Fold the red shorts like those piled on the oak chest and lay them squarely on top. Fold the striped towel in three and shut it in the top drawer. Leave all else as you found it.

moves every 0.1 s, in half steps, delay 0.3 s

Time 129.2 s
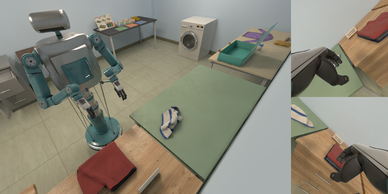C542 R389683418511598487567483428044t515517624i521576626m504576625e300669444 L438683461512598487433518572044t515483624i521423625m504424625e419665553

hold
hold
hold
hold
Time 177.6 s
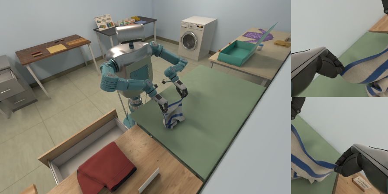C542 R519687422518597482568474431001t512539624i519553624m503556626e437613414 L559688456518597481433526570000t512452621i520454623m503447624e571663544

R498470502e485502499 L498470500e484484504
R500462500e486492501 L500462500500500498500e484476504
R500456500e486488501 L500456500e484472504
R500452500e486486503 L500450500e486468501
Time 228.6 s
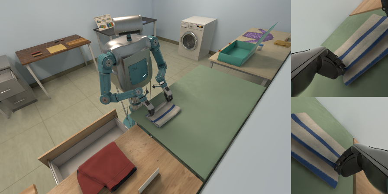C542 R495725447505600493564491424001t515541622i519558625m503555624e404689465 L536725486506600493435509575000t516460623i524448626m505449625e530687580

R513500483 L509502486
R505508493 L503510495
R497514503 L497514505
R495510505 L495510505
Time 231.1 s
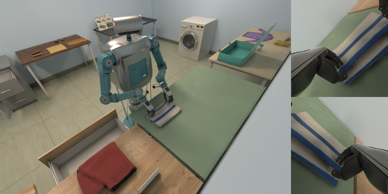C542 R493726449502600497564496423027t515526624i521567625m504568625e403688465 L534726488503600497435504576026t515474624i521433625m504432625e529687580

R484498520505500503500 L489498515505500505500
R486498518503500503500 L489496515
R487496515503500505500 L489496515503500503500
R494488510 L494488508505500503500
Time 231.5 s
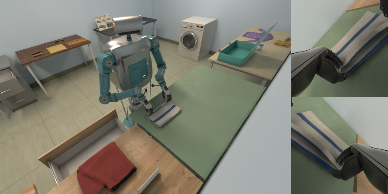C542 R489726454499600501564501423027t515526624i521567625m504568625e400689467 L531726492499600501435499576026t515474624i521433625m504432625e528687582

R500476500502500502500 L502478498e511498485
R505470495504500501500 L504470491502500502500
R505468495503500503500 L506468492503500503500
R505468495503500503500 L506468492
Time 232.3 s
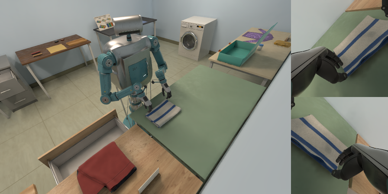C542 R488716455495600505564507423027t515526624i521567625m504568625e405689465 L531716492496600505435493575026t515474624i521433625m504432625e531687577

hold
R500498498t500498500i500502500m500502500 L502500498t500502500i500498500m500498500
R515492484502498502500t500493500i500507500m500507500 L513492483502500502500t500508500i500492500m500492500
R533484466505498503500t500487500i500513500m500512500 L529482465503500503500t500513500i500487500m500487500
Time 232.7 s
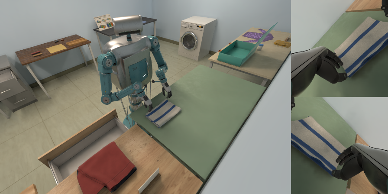C542 R488715454495600505564507423027t515526624i521567625m504568625e405689465 L531715492496600505435493575026t515474624i521433625m504432625e531687577

R545480455505498505500t500484500i500516500m500516500 L541478454505500505500t500517500i500483500m500484500
R547478453505498505500t500487500i500512500e558488464 L542478452505500505500i500488500m500488500
R543476453505498503500i500507500m500507500 L540476452503500503500
R541476456505500503500 L539478454503500503500
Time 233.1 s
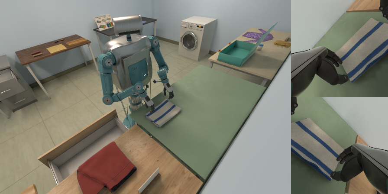C542 R494712448493599508565510424050t515515624i521580625m504580625e413688461 L536712486494599508435490575051t515486624i521420625m504420625e534687569

R539490456505500503500 L537490455503500503500
R537506457 L535504455503500503500
R534514458 L535514457502500502500
R534516460502500502500 L534516460
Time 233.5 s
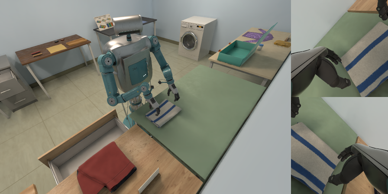C542 R503708439490599511565515425064t515507624i521586625m504586625e424685455 L545708476491599511435486575065t515493624i521414625m504413625e538684557

R536516459 L534514460500500502500
R534514460 L532514460502500502500
R522510472500500500500 L522510472
L508504488
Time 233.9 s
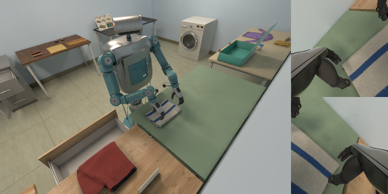C542 R510712430488598513565518426064t515507624i521586625m504586625e431682452 L552711467489599513436483575065t515493624i521414625m504413625e540681549

hold
hold
R500518500 L500518500
R502534500 L500536498
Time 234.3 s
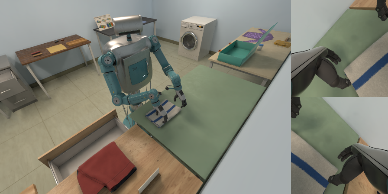C542 R513713426488598513565518426064t515507624i521586625m504586625e434681451 L555713463489598514436482575065t515493624i521414625m504413625e540679545

R500542502 L498544498498500500500
R501542504 L498542498
R500542502 L498542498e497504505
R498538502 L500538498
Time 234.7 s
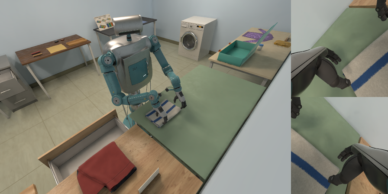C542 R513719426488598513565518426064t515507624i521586625m504586625e433682452 L555719462489598513436483575065t515493624i521414625m504413625e539680546

R498524502 L502524500
L500508500
hold
hold
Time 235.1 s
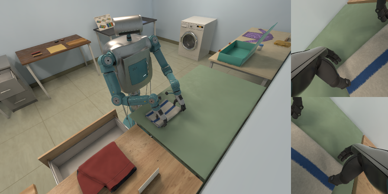C542 R513726427488598513565518426064t515507624i521586625m504586625e432683454 L554726462489599513436483575065t515493624i521414625m504413625e538681547

R500502500e496498493 L500502498
R500506500e495496489 L500506500
R500508498e495494489 L498510500
R500510498e495494489 L498510500
R500510500e496496491 L500510500
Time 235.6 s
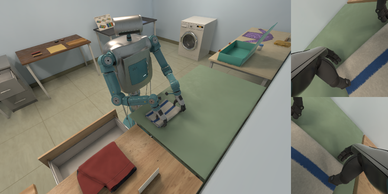C542 R513727427488598513565518426064t515507624i521586625m504586625e431683453 L554727462489599513436483575065t515493624i521414625m504413625e538681547

R500508500 L500510500
R500508500 L500510500
R500508500 L498510500
R500510502 L500510500
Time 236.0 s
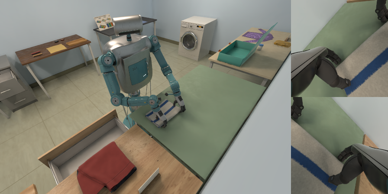C542 R513729427488598513565518426064t515507624i521586625m504586625e431682451 L554729462489599513436483575065t515493624i521414625m504413625e537682547

R500510502 L500508500
R500500500 L500500500
hold
hold
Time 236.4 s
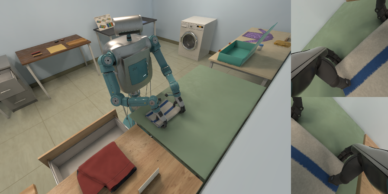C542 R513730427488598513565518426064t515507624i521586625m504586625e431682451 L554731462489599513436483575064t515493624i521414625m504414625e537682547

hold
hold
hold
hold
L500502500
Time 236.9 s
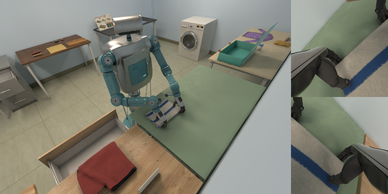C542 R513730427488598513565518426064t515507624i521586625m504586625e431682451 L554731462489599513436483575065t515493624i521414625m504413625e537682547

R500504500 L500504500
R500506500 L500506502
R498506502
R498508502500500500500
hold
L500508500i501499500
Rm500501500
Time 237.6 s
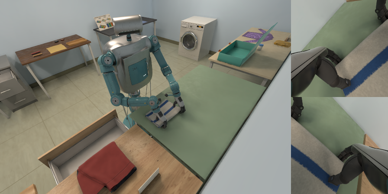C542 R513731427489599513565517426064t515507624i521586625m504586625e431682452 L554731462489599512436484575065t515493624i521414625m504414625e537682547

hold
L498506502
Lt500499500
Li500498500m500499500
Rt500501500i500499500m500499500 Lt500498500i500501500m500501500
Rt500505500i500495500m500495500 Lt500494500i500505500m500505500
hold
Rt500505500i500495500m500495500 Lt500494500i500506500m500505500
Rt500505500i500495500m500496500 Lt500495500i500505500m500505500
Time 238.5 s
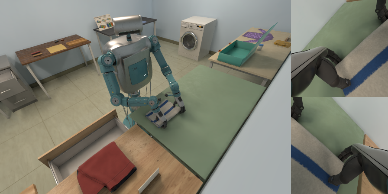C542 R513731427490599512565516425064t515507624i521586625m504586625e430682452 L554731462489599512436484575064t515493624i521414625m504414625e537682547

Ri500495500 Lt500497500i500502500m500501500
Ri500497500m500499500 Lt501487499i500508500m500504500
Rt501513498i500491499m500496499 L500506500t501477496i499515498m500507498
Rt501521496i500486498m500493498 Lt501478496i499515498m500508498
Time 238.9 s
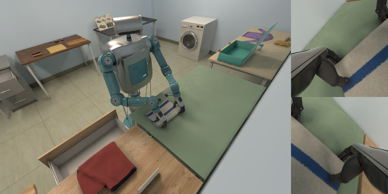C542 R513731427489599513565517426053t515512624i521581625m504580625e430682452 L554731462489599512436484575052t515487624i521419625m504420625e537682547

R498506500t501518497m500492499 Lt501487498m500507499
R500504500t500509499i500494500m500494500 L500504502t500498500i500503500
R500504500t500500501i500499501m500496501 Lt500503502i501500501m500503501
R500504500t500498502i500501501 L500506502t500504502
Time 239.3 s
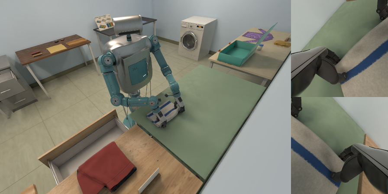C542 R513731427489599513565517426031t516526622i521570624m504574624e430682452 L554731462489599513436483575024t516468622i520432624m504427623e537682547

R500506500t500497501m500498500 Lt499505502i500500501
Rm500498500
Rt500497501 Lm500501500
Rt500497501 L498508502
Rt500497501i500501501
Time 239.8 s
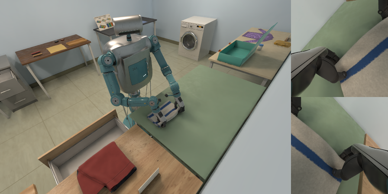C542 R513731427489599513565517426025t516528623i521568624m504568625e431682452 L554731462489599512436483575025t516471623i521432625m504431625e537682547

L498506502t500503501
Rt500497501
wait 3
Lt500503500
Li500499500
Rt500497500i500502500m500501500 Lt500504501m500500501
Ri500503500m500502500 Lm500499501
Rt500497501 Li500499500
Rt500497501i501503501 Lt500503501
Ri501503501 Lt500503500i501499500
Rt500497501i501504501 Lt500504500
hold
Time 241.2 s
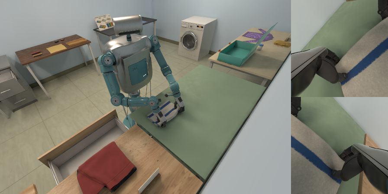C542 R513731427489599513565517426029t515525624i521568625m504570625e431682452 L554731462489599512436483575029t515474624i521431625m504430626e537682547

Rt500497501
Rt500503500i500499500m500498500 Lt500498500i500502500m500504499
R498506500t500506500i500496501m500496501 Lt500496500i500504500m500506499
Lm500505500
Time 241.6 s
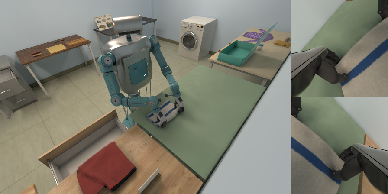C542 R513731427489599513565517426030t515524625i521569625m504570625e431682452 L554731462489599513436483575032t515477624i522430625m504430626e537682547

R498506500t500506500i500495500m500495500 Lt500496500i500504500m500504500
Rt500507499i500492499m500494499 L500508500t500496500i500504500m500504500
Rt500502499 Lt500495500i500505500m500505500
Ri500494500m500495500 Lt501500500i500505500m500505500
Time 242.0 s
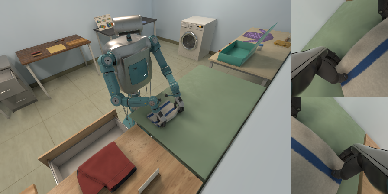C542 R513731427489599513565517426025t515526625i521566626m504566626e431682452 L554731462489599513436483575027t515476624i522433625m504435625e537682547

Ri500494500m500495500 L500506502i500505500m500505500
Ri499494500m500495500 Li499506500m500506500
Rt500502500i499492499m500495500 L500506502t500499500i499506500m500506500
Ri499492499m500495500 Li500507499m500506499
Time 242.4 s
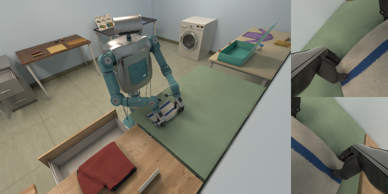C542 R513731427489598513565517426020t515526625i522560626m504561625e431682452 L554731462489599513436483575022t515476625i522438626m504439626e537682547

Ri500491499m500494500 Li500508499m500507499
Ri500497499m500494499 Li500508499m500507499
Rm500493499 Li500507499m500507499
Rm500493499 Li500508498m500508498
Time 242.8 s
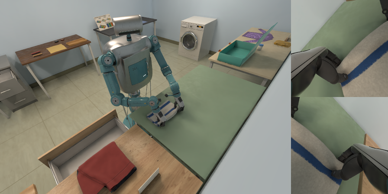C542 R513731427489598513565517426017t515524625i521555627m504556626e431682452 L554731462489599513436483575020t515478625i521443626m504444626e537682547

Rm500494499 Lt500491499i499506498m500504498
Rt502517497i499491497m500496498 Lt501479496i498512496m500507496
Rt503528493i498484494m501494496 Lt502468491i498518492m501510494
Rt504538487i498478489m501491494 Lt503464488i498521490m501512493
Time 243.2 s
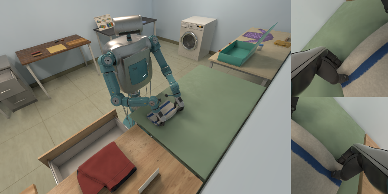C542 R513731427489599513565517426015t514522625i521552626m504551626e431682452 L554731462489599513436483575018t515481625i522447626m504448627e537682547

Rm501490495 Li499520490m501513493
Ri495481490 Li500516492
Lt501467489m502510496
Ri497480490m500490495 Lt501466488i498517492
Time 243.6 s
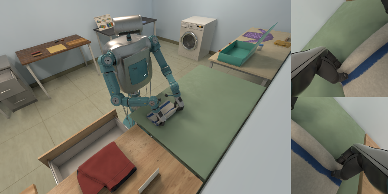C542 R513731427489598513565517426009t514525625i522548625m504549625e431682452 L554731462489599513436483575008t517476625i519454624m503451625e537682547

Rt505536487 Lt501465488m503510496
Li497517491m503510495
Rt505537487m501489495 Lt501463487
hold
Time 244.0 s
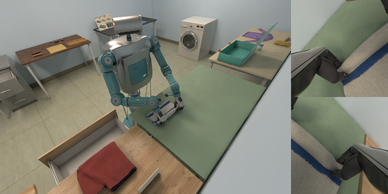C542 R513731427489598513565517426009t514525625i522548625m504549625e431682452 L554731462489599513436483575007t518476625i521455624m502453625e537682547

R498506498 L498508500
R498504498 L498506500
R498502498 L498504500
hold
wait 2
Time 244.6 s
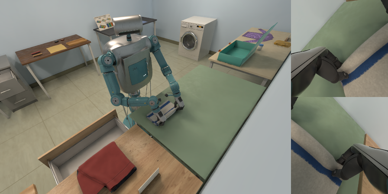C542 R513731427489598513565518426009t514525625i522548625m504549626e431682452 L554731462489599513436483575006t518476625i521455624m503454625e537682547

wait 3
R496486501 L497490505
R493470504 L494474508
R492464508 L492466510
R492464510m502488494 L492464510
R492464510 L492464510500498502500
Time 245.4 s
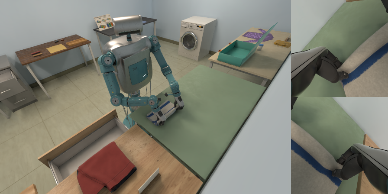C542 R513728428489598513565517426008t514525625i522548625m503549626e430682451 L553728463489599513436483575006t518475625i522454624m503454625e537682548

R490464510t505538487 L490464510
R489466513t505538486 L490464512502500502500
R489466513502500502500 L489466513502500502500
R490466512 L489466513
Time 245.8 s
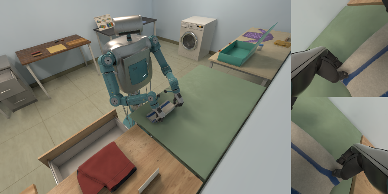C542 R511720430489599513565517426008t514525625i522548625m502548626e429682451 L551720465488598512435483574006t518474625i522454624m503454625e538682549

R490464510500498502500 L489466513502498502500
R490464510500498502500 L490466512
R490466510 L490466512
R490466512503500503500 L489466513502500502500
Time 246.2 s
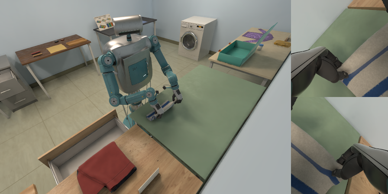C542 R508712433488598514565518426008t514525625i522548625m502548626e428682450 L549713468487598514435481574006t518474625i522454624m503454625e538682550

R489466513 L489466513
R490466510 L488464511502498502500
R490468508 L490468512502498502500
R493480506500498502500 L494480508
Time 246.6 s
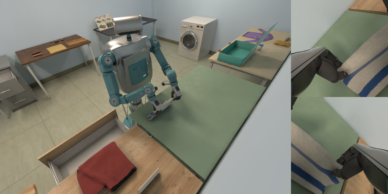C542 R506705436487598515565520427008t514525625i522548625m502548626e429681449 L546705471487598514435480574006t518474625i522454624m503454625e539681549

hold
hold
R500500500
hold
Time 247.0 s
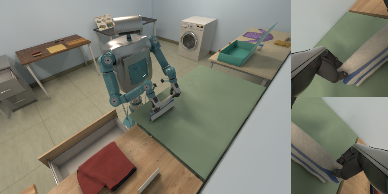C542 R504701437486598515565520427008t514525625i522548625m502548626e430681448 L545701473486598515435480573006t518474625i522454624m503454625e539681548

hold
hold
hold
hold
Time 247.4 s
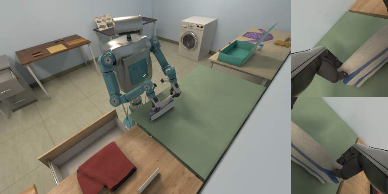C542 R505700437486598515565520427008t514525625i522548625m502548626e430681448 L545701473486598515435479573006t518474625i522454624m503454625e539681548

hold
hold
hold
hold
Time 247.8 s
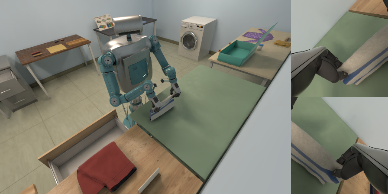C542 R505701437486598515565520427008t514525625i522548625m502548626e430681448 L545701473486598515435479573006t518474625i522454624m503454625e539681548

hold
hold
hold
hold
